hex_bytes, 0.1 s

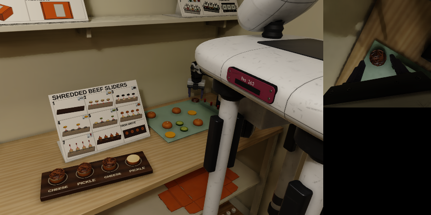R 241 623 1484, 6 98 21, 97 0 -26, 71. Base. Camera 673, 1 43 90, 100 -2 0

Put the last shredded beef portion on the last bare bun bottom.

7F280183F8008008005B1800800800
